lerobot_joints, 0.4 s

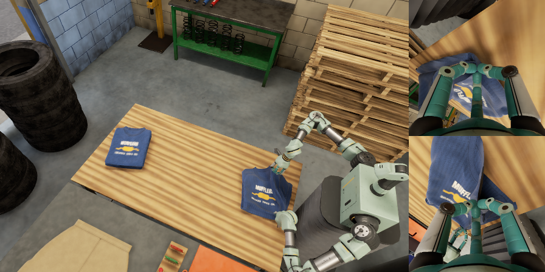R joints 89 44 -98 121 -129 87 38, 461 -155 154, 18 14 -97, -95 -24 -21, 0, tips 0 -8 144, 7 6 144, -5 1 142. L joints 48 44 -72 126 -144 91 138, 354 104 36, 0 -34 -94, 0 94 -34, 3, tips 0 10 142, 7 -4 142, -8 -4 143. Torso joints 405. Base. Camera 681 802 1604, 18 -58 -80, -94 -34 4
{"right_j1.pos": 89.2, "right_j2.pos": 44.1, "right_j3.pos": -97.6, "right_j4.pos": 120.6, "right_j5.pos": -128.7, "right_j6.pos": 87.0, "right_j7.pos": 38.4, "right_grip.pos": 0, "right_thumb_x.pos": 0.0, "right_thumb_y.pos": -7.5, "right_thumb_z.pos": 144.1, "right_index_x.pos": 7.5, "right_index_y.pos": 5.6, "right_index_z.pos": 144.2, "right_middle_x.pos": -5.2, "right_middle_y.pos": 0.8, "right_middle_z.pos": 142.4, "left_j1.pos": 47.8, "left_j2.pos": 43.8, "left_j3.pos": -72.3, "left_j4.pos": 125.9, "left_j5.pos": -143.9, "left_j6.pos": 91.4, "left_j7.pos": 138.0, "left_grip.pos": 2, "left_thumb_x.pos": 0.0, "left_thumb_y.pos": 9.8, "left_thumb_z.pos": 142.5, "left_index_x.pos": 7.5, "left_index_y.pos": -4.3, "left_index_z.pos": 142.3, "left_middle_x.pos": -8.5, "left_middle_y.pos": -4.2, "left_middle_z.pos": 142.8, "t1.pos": 404.6, "forward.pos": 0.0, "left.pos": 0.0, "turn_left.pos": 0.0}

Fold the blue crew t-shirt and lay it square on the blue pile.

{"right_j1.pos": 90.5, "right_j2.pos": 41.0, "right_j3.pos": -94.2, "right_j4.pos": 114.7, "right_j5.pos": -122.8, "right_j6.pos": 83.0, "right_j7.pos": 32.2, "right_grip.pos": 26, "right_thumb_x.pos": 0.0, "right_thumb_y.pos": 20.0, "right_thumb_z.pos": 123.5, "right_index_x.pos": -25.4, "right_index_y.pos": -14.6, "right_index_z.pos": 111.3, "right_middle_x.pos": 25.6, "right_middle_y.pos": -15.1, "right_middle_z.pos": 112.1, "left_j1.pos": 47.6, "left_j2.pos": 43.7, "left_j3.pos": -72.4, "left_j4.pos": 125.7, "left_j5.pos": -144.0, "left_j6.pos": 91.2, "left_j7.pos": 137.9, "left_grip.pos": 19, "left_thumb_x.pos": 0.0, "left_thumb_y.pos": -13.6, "left_thumb_z.pos": 126.3, "left_index_x.pos": -22.1, "left_index_y.pos": 12.4, "left_index_z.pos": 114.3, "left_middle_x.pos": 22.2, "left_middle_y.pos": 13.2, "left_middle_z.pos": 114.0, "t1.pos": 406.2, "forward.pos": 0.0, "left.pos": 0.2, "turn_left.pos": 0.0}
